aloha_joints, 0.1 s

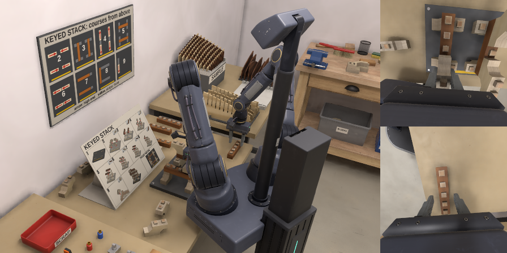R joints 20 33 3 117 -43 31 -95, 384 -307 60, 0 0 -100, 91 41 0, 50. L joints -34 30 -3 133 -31 31 84, 283 74 123, 0 0 -100, 42 -91 0, 29. Torso joints 534. Base. Camera -668 946 1105, 64 -57 -52, -63 -77 6
[-0.586, 0.515, -0.056, 2.329, -0.535, 0.543, 1.459, 0.26, 0.351, 0.570, 0.044, 2.043, -0.749, 0.543, -1.656, 0.46, 0.534, 0.000, 0.000, 0.000]

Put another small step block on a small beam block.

[-0.586, 0.528, -0.062, 2.331, -0.540, 0.530, 1.463, 0.00, 0.352, 0.570, 0.044, 2.043, -0.749, 0.544, -1.656, 0.46, 0.534, 0.000, 0.000, 0.000]
